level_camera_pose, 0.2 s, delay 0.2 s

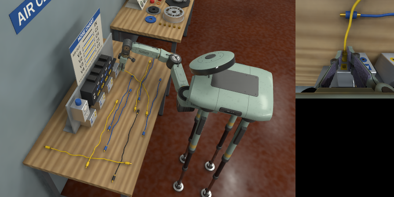R -140 1471 1545, -18 98 5, -26 0 -97, 14. Base. Camera 1528, 3 76 64, 100 -4 0
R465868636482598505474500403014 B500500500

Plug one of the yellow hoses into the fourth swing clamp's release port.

R465868637479598506474500404000
